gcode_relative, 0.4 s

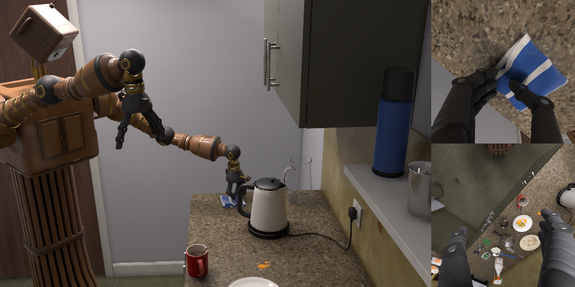R 681 2 556, 0 0 -100, 0 100 0, 126, tips 0 -75 145, 23 74 147, 0 74 147, -23 74 147. L 473 679 22, 0 9 -100, -4 -100 -9, 20, tips 0 19 145, 23 -18 146, 0 -18 147, -23 -18 146. Camera 1717 -712 986, -66 67 -35, 72 70 -3

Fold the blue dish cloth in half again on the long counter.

T2 G91 G1 X-0.3 Y3.6 Z-1.0 A-3.3 B0.0 C-0.1 S29.5
T2 M100 (thumb) 0.0 4.3 -0.4
T2 M100 (index) 0.0 -1.9 0.0
T2 M100 (middle) 0.0 -1.8 0.1
T2 M100 (ring) 0.0 -2.5 0.0
